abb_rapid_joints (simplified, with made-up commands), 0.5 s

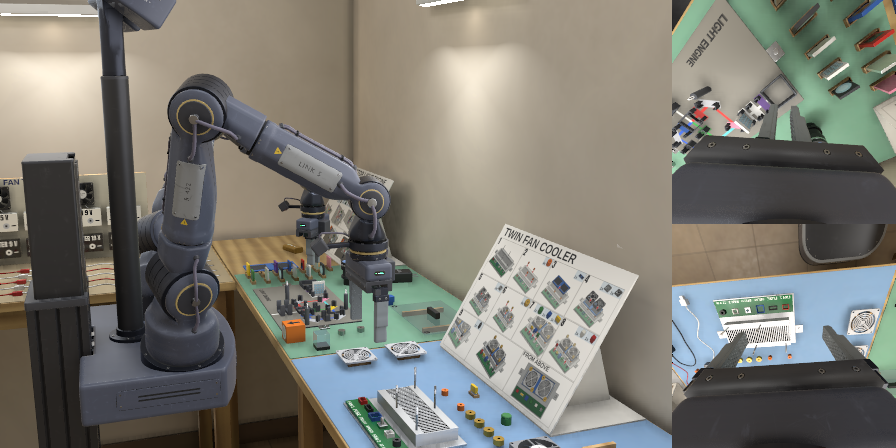R joints -14 6 -35 108 -18 61 -13, 360 -369 161, 0 0 -100, 0 100 0, 110. L joints 24 29 10 91 -29 58 -45, 476 370 80, 0 0 -100, 70 71 0, 18. Torso joints 470. Base. Camera -68 -1518 605, 30 93 -21, 95 -31 0
T_ROB_R: MoveAbsJ [-13.5,5.9,-34.6,108.4,-17.7,60.7,-12.8], v10, fine, tool0;
T_ROB_R: g_MoveTo 110.0;
T_ROB_L: MoveAbsJ [24.4,29.5,9.9,91.1,-28.8,57.6,-45.3], v10, fine, tool0;
T_ROB_L: g_MoveTo 17.7;
Set_torso [469.7];
Set_base [0.0,0.0,0.0];

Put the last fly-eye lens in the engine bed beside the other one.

T_ROB_R: MoveAbsJ [-13.6,5.9,-34.6,108.4,-17.7,60.7,-12.8], v10, fine, tool0;
T_ROB_L: MoveAbsJ [36.0,33.3,16.4,80.9,-31.4,62.2,-90.3], v150, fine, tool0;
Set_base [0.1,0.1,0.0];
